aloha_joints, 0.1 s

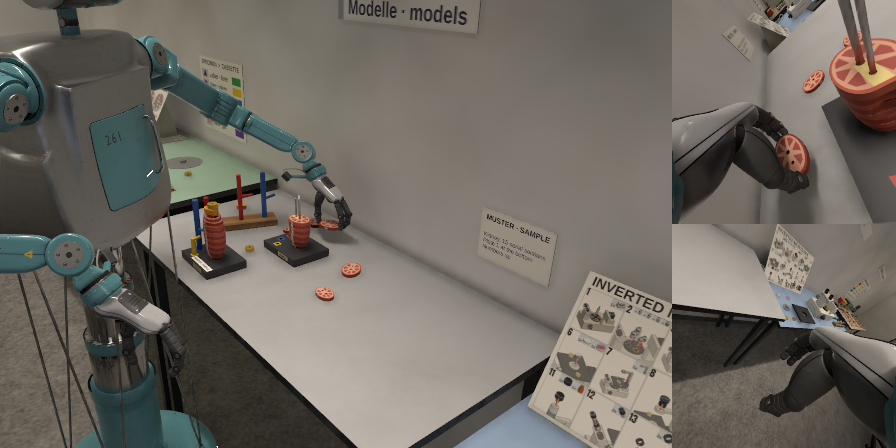R joints -16 65 -9 121 29 -50 44, 367 -370 151, 1 0 -100, 100 0 1, 65, tips 15 7 125, 21 87 126, 4 87 125. L joints 20 56 -37 69 86 -32 -36, 454 454 61, 1 0 -100, -94 35 -1, 66, tips 15 -6 124, 21 -87 126, 4 -87 125. Torso joints 464. Base. Camera 851 -1048 750, -22 89 -41, 97 25 0
[0.341, 0.986, -0.637, 1.206, 1.509, -0.562, -0.626, 0.69, 0.015, -0.006, 0.124, 0.021, -0.087, 0.126, 0.004, -0.087, 0.125, -0.281, 1.131, -0.163, 2.115, 0.503, -0.866, 0.761, 0.68, 0.015, 0.007, 0.125, 0.021, 0.087, 0.126, 0.004, 0.087, 0.125, 0.464, 0.000, 0.000, 0.000]

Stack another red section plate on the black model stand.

[0.342, 1.087, -0.647, 1.344, 1.478, -0.586, -0.498, 0.54, 0.015, -0.019, 0.124, 0.020, -0.078, 0.126, 0.005, -0.081, 0.125, -0.284, 1.134, -0.160, 2.118, 0.505, -0.867, 0.762, 0.68, 0.015, 0.007, 0.125, 0.021, 0.087, 0.126, 0.004, 0.087, 0.125, 0.463, 0.000, 0.000, 0.000]
